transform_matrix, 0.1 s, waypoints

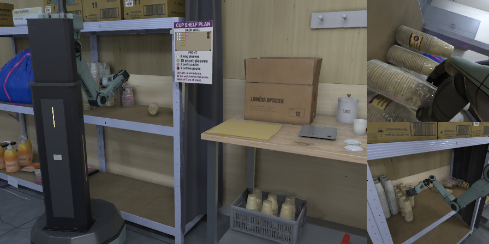R 737 4 1008, 89 28 -35, -31 95 -1, 55, tips 18 19 148, 27 95 150, 5 91 150, -16 88 145. Base. Camera -1814 -900 1326, 97 11 -23, 11 -99 -1
matrix: -0.334 -0.307 0.891 0.737 -0.120 0.952 0.283 0.004 -0.935 -0.012 -0.355 1.008; gripper: 0.055; thumb: 0.018 0.019 0.148; index: 0.027 0.095 0.150; middle: 0.005 0.091 0.150; ring: -0.016 0.088 0.145
base: 0.000 0.000 0.000

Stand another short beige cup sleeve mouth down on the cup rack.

matrix: -0.322 -0.317 0.892 0.745 -0.126 0.948 0.292 0.008 -0.938 -0.018 -0.346 1.002; gripper: 0.040; thumb: 0.020 0.059 0.137; index: 0.026 0.070 0.146; middle: 0.005 0.078 0.146; ring: -0.016 0.085 0.144
base: 0.001 0.000 0.001
